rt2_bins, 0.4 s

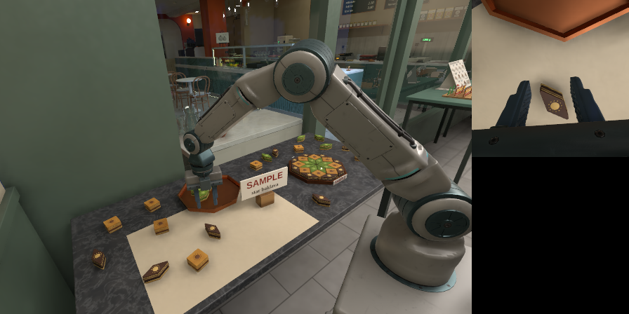R 609 121 947, 0 0 -100, -62 -78 0, 44. Base. Camera 134 538 1415, 57 -70 -44, -79 -61 -6

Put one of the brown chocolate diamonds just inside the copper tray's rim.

0 93 154 111 129 128 164 153 128 128 128
